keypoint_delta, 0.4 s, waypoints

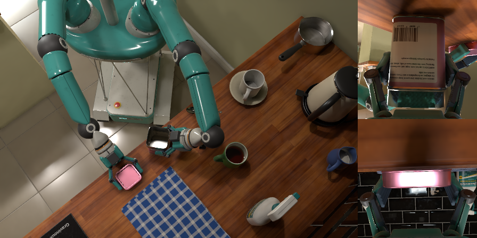R -165 1121 156, 56 50 -66, 76 0 65, 81. L -56 1080 283, -71 69 11, -15 0 -99, 73. Camera 1139, 1 95 32, 100 -1 0

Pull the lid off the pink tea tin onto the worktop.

R500504500508501505493501493 L500500500502499510499499491
